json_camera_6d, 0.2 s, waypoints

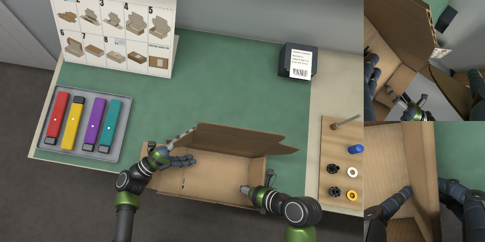R 249 232 939, 5 5 100, 98 17 -6, 31, tips 0 -27 148, 12 21 147, -12 22 147. L 32 85 927, 89 -31 32, 1 -71 -71, 126, tips 0 75 145, 12 -74 146, -12 -74 147. Base. Camera 1760, 1 -26 -97
{"right": {"position": [0.249, 0.232, 0.939], "rotation": [0.169, -0.985, 0.045, 0.984, 0.166, -0.061], "gripper": 0.031, "thumb": [0.000, -0.027, 0.148], "index": [0.012, 0.021, 0.147], "middle": [-0.012, 0.022, 0.147]}, "left": {"position": [0.032, 0.085, 0.927], "rotation": [-0.450, -0.633, 0.630, 0.007, -0.708, -0.706], "gripper": 0.126, "thumb": [0.000, 0.075, 0.145], "index": [0.012, -0.074, 0.146], "middle": [-0.012, -0.074, 0.147]}, "base": [0.000, 0.000, 0.000]}

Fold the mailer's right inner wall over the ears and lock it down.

{"right": {"position": [0.247, 0.231, 0.943], "rotation": [0.130, -0.990, 0.050, 0.972, 0.117, -0.203], "gripper": 0.041, "thumb": [0.000, -0.030, 0.144], "index": [0.012, 0.028, 0.146], "middle": [-0.012, 0.028, 0.146]}, "left": {"position": [0.032, 0.085, 0.928], "rotation": [-0.452, -0.635, 0.626, 0.009, -0.705, -0.709], "gripper": 0.126, "thumb": [0.000, 0.075, 0.146], "index": [0.012, -0.081, 0.144], "middle": [-0.012, -0.074, 0.147]}, "base": [0.000, 0.000, 0.000]}
